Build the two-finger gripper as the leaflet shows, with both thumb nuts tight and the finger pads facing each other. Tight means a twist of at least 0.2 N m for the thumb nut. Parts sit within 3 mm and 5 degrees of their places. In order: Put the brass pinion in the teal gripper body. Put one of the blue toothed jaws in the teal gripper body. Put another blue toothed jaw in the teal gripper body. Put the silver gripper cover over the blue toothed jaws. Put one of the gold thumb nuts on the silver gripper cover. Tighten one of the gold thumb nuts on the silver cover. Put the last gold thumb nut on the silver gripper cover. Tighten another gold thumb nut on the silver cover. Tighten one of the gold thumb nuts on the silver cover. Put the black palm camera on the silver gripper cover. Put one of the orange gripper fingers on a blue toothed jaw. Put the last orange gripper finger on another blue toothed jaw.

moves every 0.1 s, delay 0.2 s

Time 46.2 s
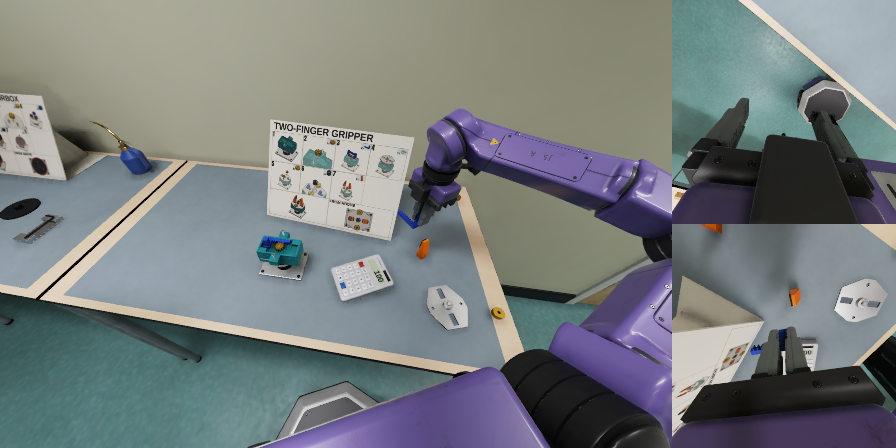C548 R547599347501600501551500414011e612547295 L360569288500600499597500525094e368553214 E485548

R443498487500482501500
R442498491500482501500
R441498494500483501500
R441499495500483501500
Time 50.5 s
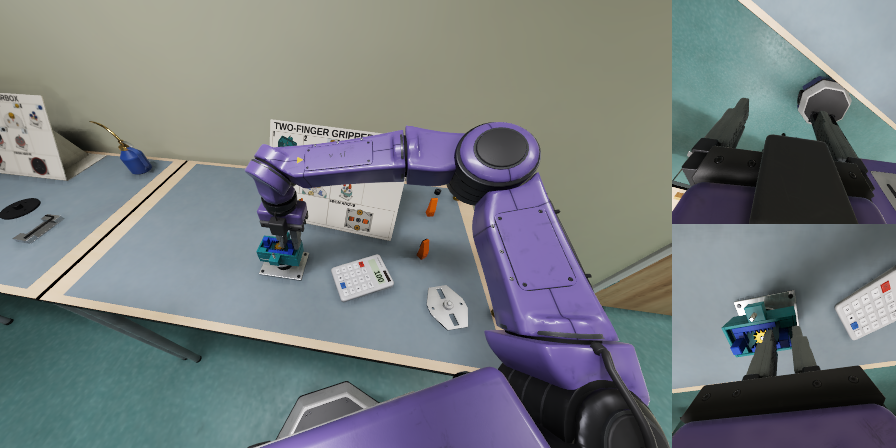C548 R470609338500600500599500484024e552540320 L360569288500600499597500525094e368553214 E485548

R503476498500492500500
R503481498500492500500
R502489498
hold
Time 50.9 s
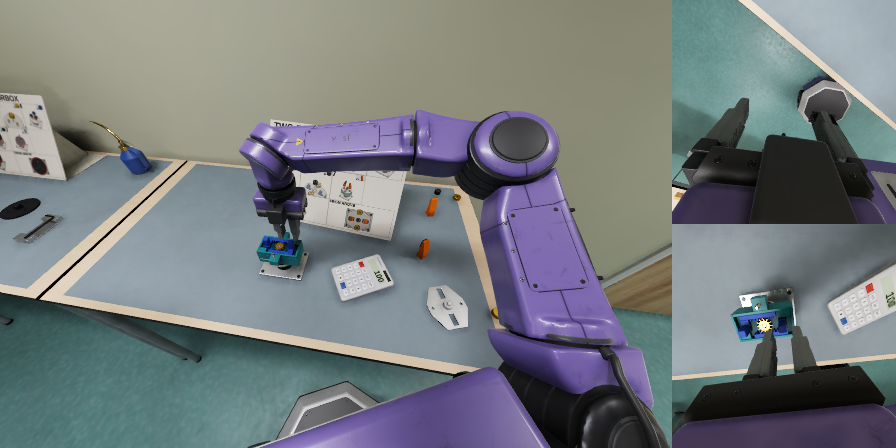C548 R471598338500600501600500491024e553535318 L360569288500600499597500525094e368553214 E485548

hold
hold
B500500499
B500500490
B500500473
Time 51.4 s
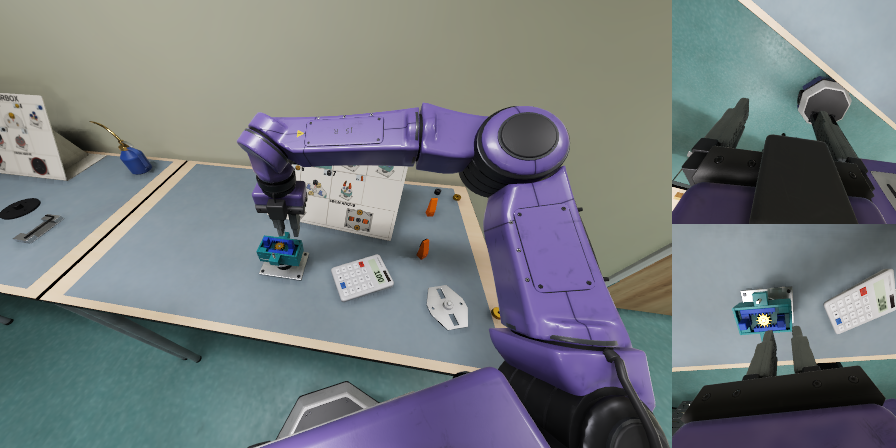C548 R471596337500600501600500494024e553534317 L360569288500600499597500525094e368553214 E485548

R502500501 L501500501 B500500454
B500500439
L503499503 B500500432
R502500500 B500500432
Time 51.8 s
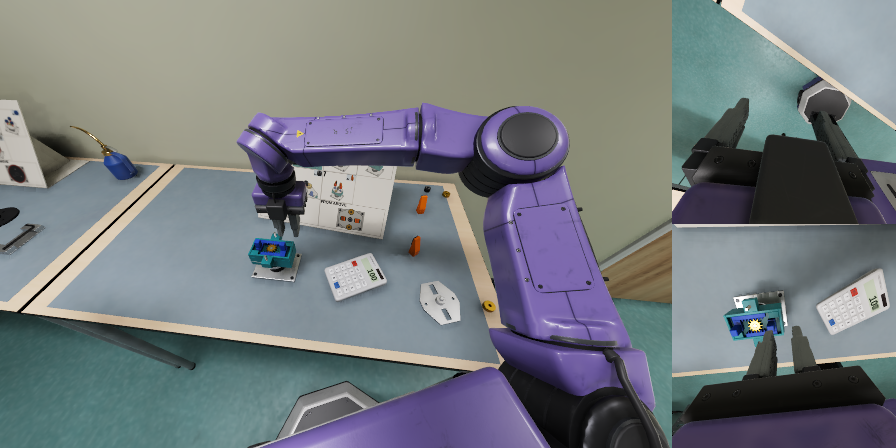C548 R472596337500600501600500494024e556534316 L361569288500600499597500525094e368553217 E485548

B500500439
R500500499 B500500452
B500500470
R498500499 L499500498
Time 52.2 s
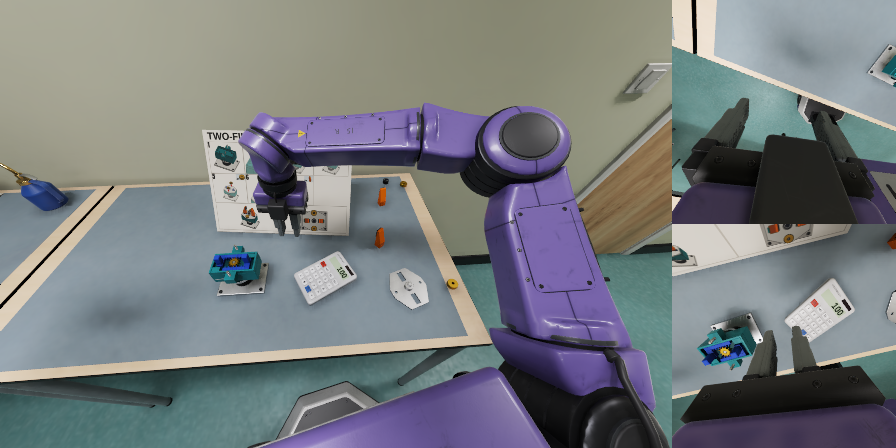C548 R472596337500600501600500494024e555534316 L361569288500600499597500525094e368553216 E485548

L498500497
hold
hold
hold
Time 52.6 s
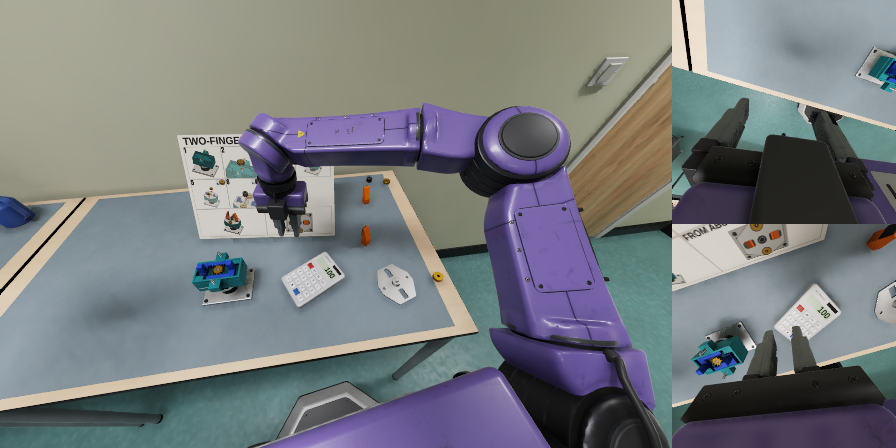C548 R472596337500600501600500494024e554534317 L361569288500600499597500525094e368553214 E485548

hold
hold
hold
R509500499500498500503
